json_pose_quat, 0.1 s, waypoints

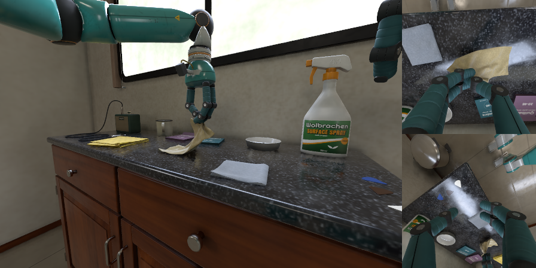R 427 -39 987, 9 12 -99, -87 50 -2, 40, tips 0 -29 145, 12 28 147, -12 28 147. L 529 289 922, 0 0 -100, 10 100 0, 0, tips 0 -2 141, 12 3 142, -12 1 143. Head 33 8. Camera 170 50 942, 83 54 -14, 55 -84 0
{"right": {"position": [0.427, -0.039, 0.987], "rotation": [0.071, -0.500, 0.862, 0.031], "gripper": 0.040, "thumb": [0.000, -0.029, 0.145], "index": [0.012, 0.028, 0.147], "middle": [-0.012, 0.028, 0.147]}, "left": {"position": [0.529, 0.289, 0.922], "rotation": [0.000, -0.048, -0.999, 0.001], "gripper": 0.000, "thumb": [0.000, -0.002, 0.141], "index": [0.012, 0.003, 0.142], "middle": [-0.012, 0.001, 0.143]}, "head": [0.578, 0.139]}

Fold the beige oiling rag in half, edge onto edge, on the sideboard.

{"right": {"position": [0.427, -0.040, 0.987], "rotation": [0.072, -0.504, 0.860, 0.031], "middle": [-0.012, 0.028, 0.146]}, "left": {"position": [0.533, 0.332, 0.981], "rotation": [0.001, -0.052, -0.999, 0.003], "gripper": 0.001, "thumb": [0.000, -0.018, 0.130], "index": [0.012, 0.014, 0.136], "middle": [-0.012, 0.015, 0.135]}, "head": [0.576, 0.146]}
